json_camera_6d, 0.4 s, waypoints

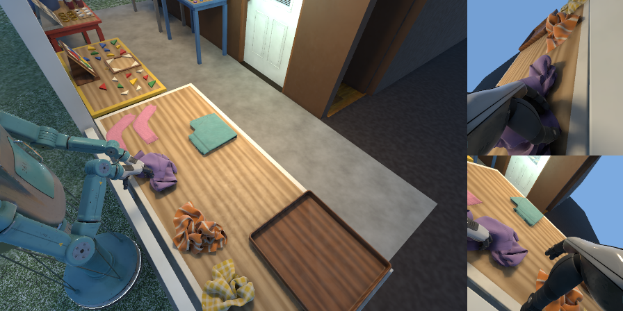R -428 114 1087, -4 64 77, 80 -44 41, 96, tips 15 -12 123, 21 106 124, 4 106 125. L -527 110 1377, -4 64 77, -99 -11 4, 39, tips 15 -20 125, 21 -74 126, 4 -74 126. Base. Camera 1970, 4 -64 -77
{"right": {"position": [-0.428, 0.114, 1.087], "rotation": [-0.600, -0.631, 0.492, 0.799, -0.444, 0.406], "gripper": 0.096, "thumb": [0.015, -0.012, 0.123], "index": [0.021, 0.106, 0.124], "middle": [0.004, 0.106, 0.125]}, "left": {"position": [-0.527, 0.110, 1.377], "rotation": [-0.107, 0.765, -0.635, -0.994, -0.106, 0.039], "gripper": 0.039, "thumb": [0.015, -0.020, 0.125], "index": [0.021, -0.074, 0.126], "middle": [0.004, -0.074, 0.126]}, "base": [0.000, 0.000, 0.000]}

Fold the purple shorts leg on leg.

{"right": {"position": [-0.428, 0.114, 1.087], "rotation": [-0.600, -0.631, 0.491, 0.799, -0.444, 0.406], "gripper": 0.096, "thumb": [0.015, -0.012, 0.123], "index": [0.021, 0.106, 0.124], "middle": [0.004, 0.106, 0.125]}, "left": {"position": [-0.529, 0.115, 1.385], "rotation": [-0.107, 0.765, -0.635, -0.994, -0.107, 0.040], "gripper": 0.040, "thumb": [0.015, -0.019, 0.125], "index": [0.021, -0.074, 0.126], "middle": [0.004, -0.074, 0.126]}, "base": [0.000, 0.000, 0.000]}
